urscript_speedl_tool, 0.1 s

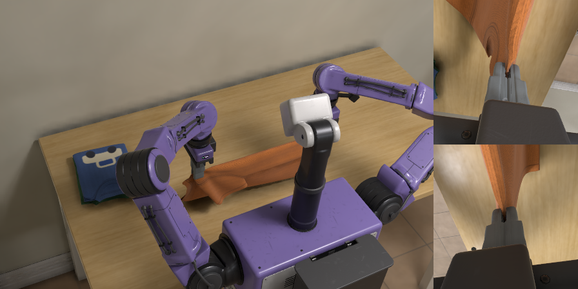R 335 1244 1314, 0 100 0, -42 0 91, 3. L -17 1243 1149, 0 100 0, 42 1 -91, 4. Base. Camera 1466, 2 70 71, 100 -3 0

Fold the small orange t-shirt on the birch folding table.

speedl(in_tool([-0.008, -0.054, -0.127, 0.00, 0.00, 0.00]), a=5) # right
rq_move(252) # right
speedl(in_tool([-0.001, 0.066, -0.119, 0.00, 0.00, 0.00]), a=5) # left
rq_move(252) # left
set_base([0.000, 0.000, 0.00])
